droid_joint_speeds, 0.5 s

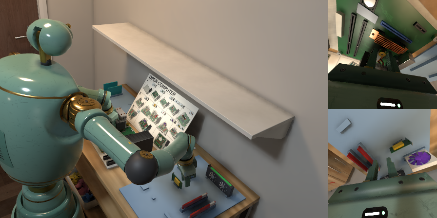R joints 91 102 -101 116 96 -76 -110, 349 -530 104, 18 -9 -98, 51 86 1, 25. L joints 57 11 -76 112 85 -136 -43, 397 -6 61, 29 1 -96, -3 100 0, 27. Torso joints 298. Base. Camera -404 -942 964, 68 51 -53, 66 -75 11

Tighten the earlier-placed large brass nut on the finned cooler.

[-0.03, 0.04, -0.13, -0.36, 0.07, 0.45, -1.11, 0.77, 0.00, 0.00, 0.00, 0.00, 0.00, 0.00, 0.00, 0.76, 0.000, 0.000, 0.000, 0.000]
